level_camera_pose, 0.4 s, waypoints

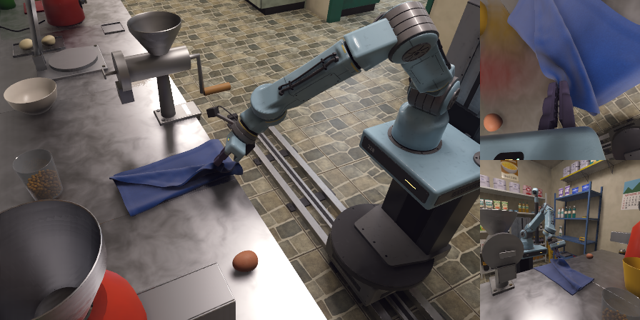R -52 648 715, -64 74 -19, 3 28 96, 3. Base. Camera 711, 0 67 74, 100 0 0
R487662429436574481503528596003 B500500500

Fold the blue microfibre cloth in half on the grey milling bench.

R483657438441565452514567573000
